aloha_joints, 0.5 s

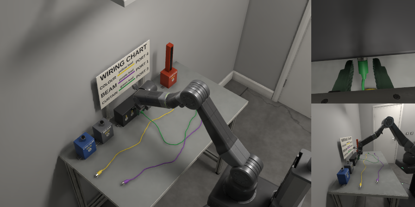R joints 3 53 64 -2 48 6, 727 -103 55, 26 -3 -97, -13 -99 0, 32. Torso joints 455. Camera -45 949 1571, 36 -56 -74, -84 -55 1
[0.049, 0.917, 1.117, -0.028, 0.845, 0.097, 0.29, 0.455]

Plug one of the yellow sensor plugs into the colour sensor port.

[0.047, 0.890, 1.132, -0.028, 0.859, 0.099, 0.33, 0.455]
